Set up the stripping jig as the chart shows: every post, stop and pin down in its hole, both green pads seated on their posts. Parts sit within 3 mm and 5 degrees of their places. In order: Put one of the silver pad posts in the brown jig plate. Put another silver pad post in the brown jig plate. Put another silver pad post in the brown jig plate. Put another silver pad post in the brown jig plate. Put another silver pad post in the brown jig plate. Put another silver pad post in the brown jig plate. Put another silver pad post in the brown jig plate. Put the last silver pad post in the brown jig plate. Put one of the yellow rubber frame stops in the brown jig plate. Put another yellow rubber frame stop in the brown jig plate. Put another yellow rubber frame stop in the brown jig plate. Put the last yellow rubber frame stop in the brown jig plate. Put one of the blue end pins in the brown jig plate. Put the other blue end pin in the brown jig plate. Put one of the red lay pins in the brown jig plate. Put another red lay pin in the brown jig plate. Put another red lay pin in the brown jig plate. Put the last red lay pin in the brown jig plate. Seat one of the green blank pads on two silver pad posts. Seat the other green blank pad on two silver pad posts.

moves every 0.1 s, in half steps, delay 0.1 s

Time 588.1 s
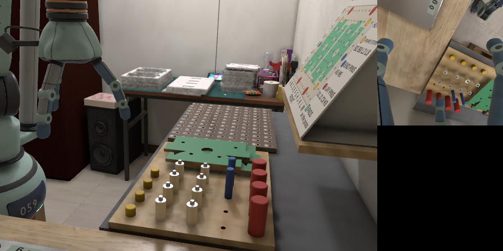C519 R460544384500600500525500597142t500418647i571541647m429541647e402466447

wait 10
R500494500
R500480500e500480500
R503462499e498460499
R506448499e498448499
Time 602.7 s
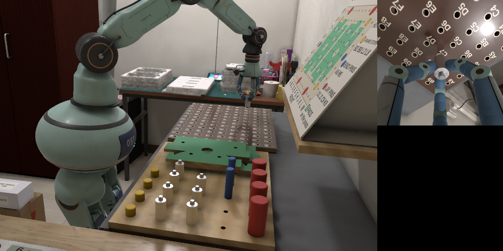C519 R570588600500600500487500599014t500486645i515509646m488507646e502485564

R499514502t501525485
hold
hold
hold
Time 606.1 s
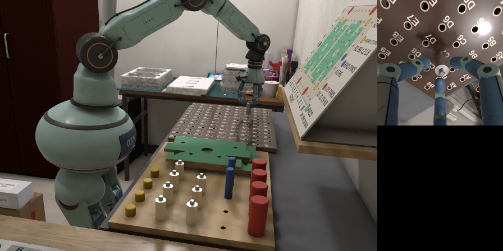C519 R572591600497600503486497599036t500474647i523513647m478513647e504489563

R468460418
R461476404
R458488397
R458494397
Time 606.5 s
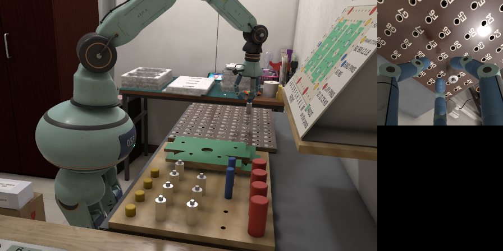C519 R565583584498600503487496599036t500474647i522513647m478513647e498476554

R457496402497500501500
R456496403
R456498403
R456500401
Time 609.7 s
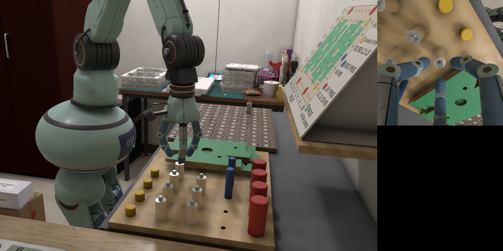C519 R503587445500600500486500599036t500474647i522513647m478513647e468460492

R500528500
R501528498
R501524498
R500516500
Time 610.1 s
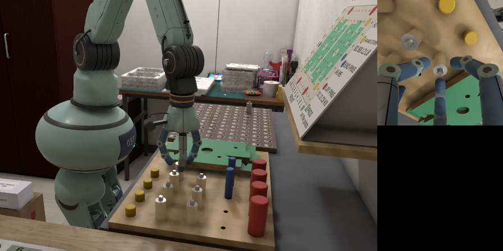C519 R503593445500600501486499599036t500474647i522513647m478513647e470463489

hold
R500502500
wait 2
Rt500505500i496498500m505497500
hold
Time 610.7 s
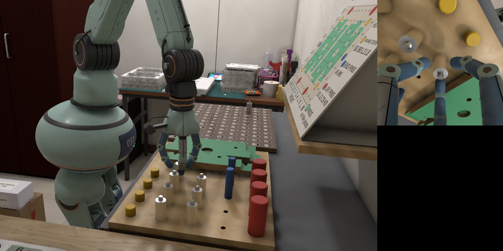C519 R503594445500600500486500599036t500474647i522513647m478513647e471464488

Rt500505500i496498500m505497500
Rt500505500i496497500m505497500
Rt500505500i496497500m505497500
Rt500505500i496497500m505497500
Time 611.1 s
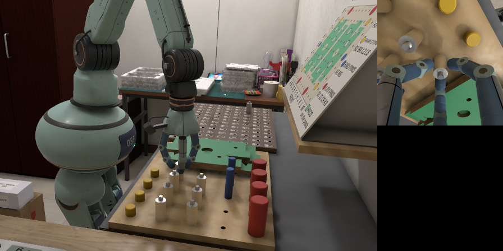C519 R503594445500600500486500599022t500481647i517510647m484509647e471464488

Rt500505500i495498500m503498500
Rt500506498i493496497m508495496
Rt500517490i479488486m522487485
Rt500525483i469482475m533481473
Rt500520487i474485481m527485480
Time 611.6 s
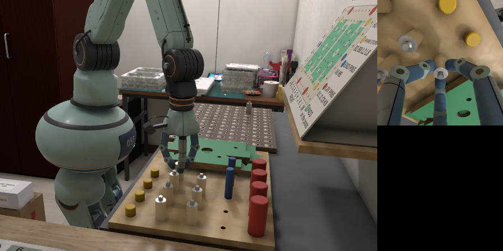C519 R503594445500600500486500599016t500484647i515509647m486508647e471464488

Rt500519489i475485482m526485481
R500498500
R499494502
R499488502
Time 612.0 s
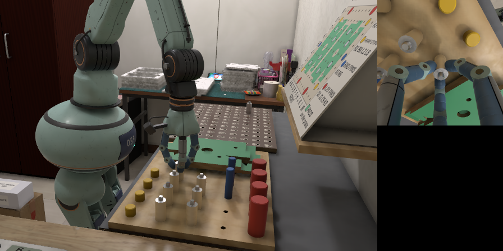C519 R503594445500600500486500599015t500485645i514508646m486507646e471464488

R500486500
R501476503
R502460508
R504454527
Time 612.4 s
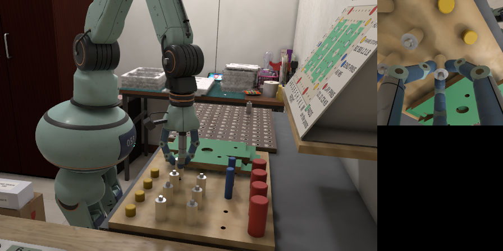C519 R503591445500600500486500599015t500485645i514508646m486507646e469462490

R506456552
R511468577
R515484597500500500500t500520488i474484480m528485479
R519496604
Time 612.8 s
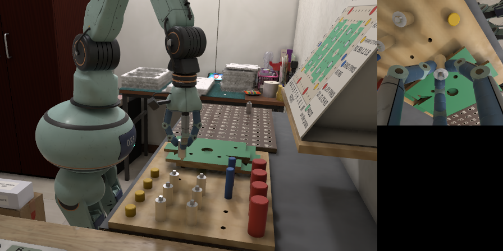C519 R505582456500600500486500599015t500485645i514508646m486507646e465456500

R520498607t500523486i471482477m531484476
R519500609t500526484i468481473m534482472
R518502610t500527483i466480472m535481471
R518502610
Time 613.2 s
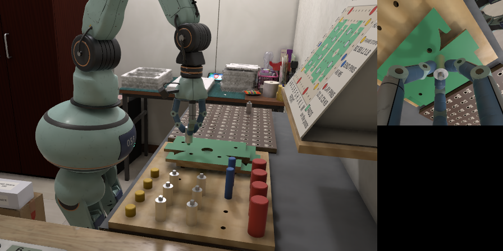C519 R509581479500600499486501599015t500485645i514508646m487507646e464451512

R518502613
R521502613
R520500610
R520500610
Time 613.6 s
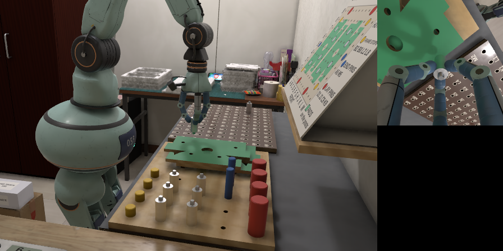C519 R513582503500600499486501599015t500485645i514508646m487507646e463450521

R519502609
R518502606
R519498609
R519500609
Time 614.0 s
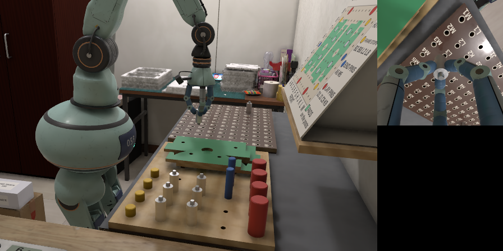C519 R517582527500600499487501599015t500485645i514508646m487507646e465450529

R520504610
R524504612
R522500611
R520498610
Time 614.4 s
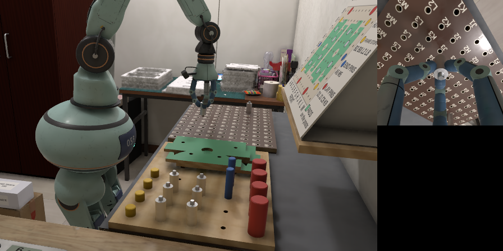C519 R521582551500600499486501599015t500485645i514508646m487507646e469452538

R519500609
R520502610
R522504611
R522508608
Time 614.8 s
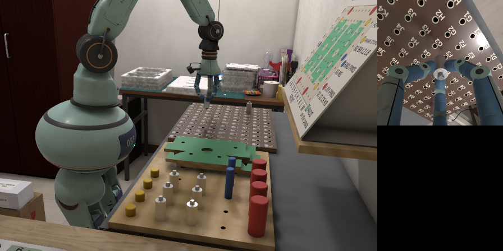C519 R526582575500600499487501599015t500485645i514508646m487507646e474455548

R520510603
R518514592
R517520579
R513526559
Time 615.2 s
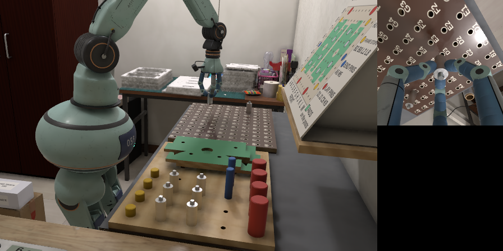C519 R530584597500600499487501599015t500485645i514508646m487507646e479462560

R509530537i466481471m535482471
R503528521t500524485i468482474m533483474
R500520507t500519490i474485482m527487482
R500512500t500518490m526487482
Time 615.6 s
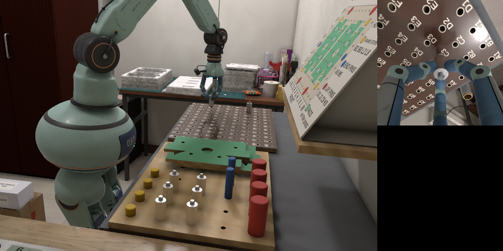C519 R532590607500600500487500599015t500485645i514508646m487508646e483468566

hold
Rt500519490
R500500500
hold
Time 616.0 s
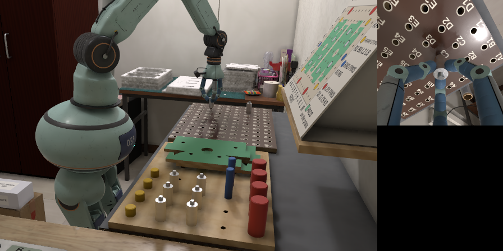C519 R532592607500600500487500599015t500485646i515508646m487508646e484469567

R502500501
R503502502503500499500
R504504501
R501504498502500501500
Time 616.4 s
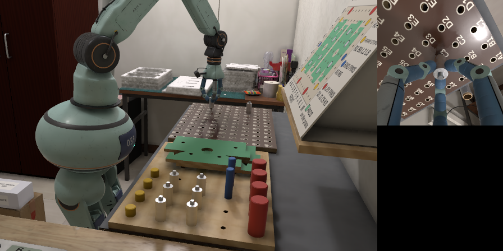C519 R532592607500600501486499599015t500485646i515508646m487508646e484469567

R500506500
R498508499
R500510500
R500512500
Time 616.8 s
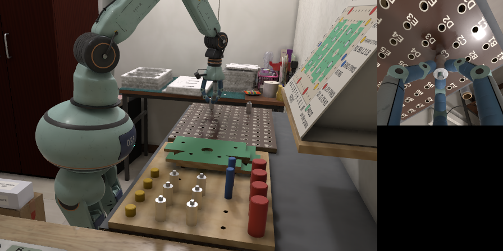C519 R532593607500600502486498599015t500485646i515508646m487508646e485469567

R500510500
hold
Rt500522488i471484478m529485479
Rt500524485i468483474m532483475
Rt500527483i465481470m534481471
Rt500514493i480489488m519489488
R499502502t500499500i500500501m500500501
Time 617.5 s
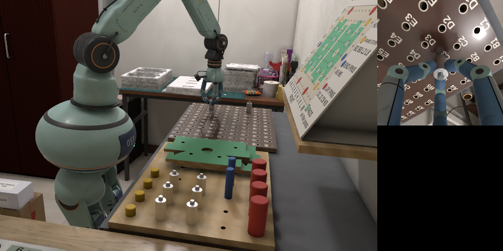C519 R532595607500600502486498599015t500485646i515508646m487508646e486470567

Rt500498500i502501500m498501500
Rt500496500i503502500m497502500
Rt500492500i507504499m492505499
Rt500491501i507505500m491506500
Rt500494500i505503500m494504500
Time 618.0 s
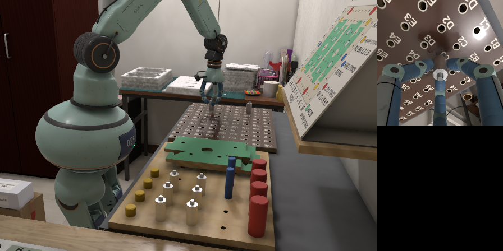C519 R532595607500600502486498599028t500478646i520511646m481511646e486470568

Rt500498500m498501500
hold
hold
R502492501
R502476501
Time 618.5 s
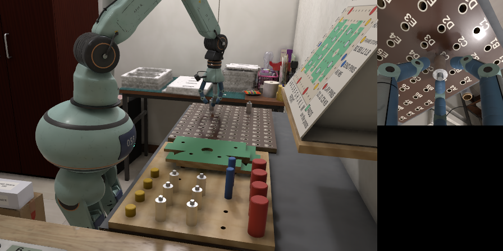C519 R532595607500600502486498599036t500474646i523513646m477513646e486470568

R500460486
R494452458
R492458430
R493470406
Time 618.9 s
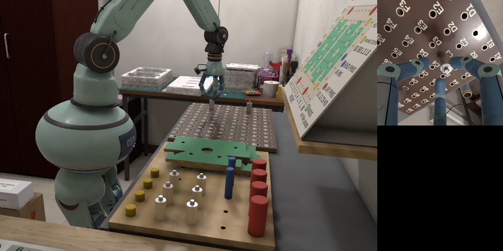C519 R532586602500600502486498599036t500474646i523513646m477513646e482465563

R493484392
R494494390
R491498391
R486502392
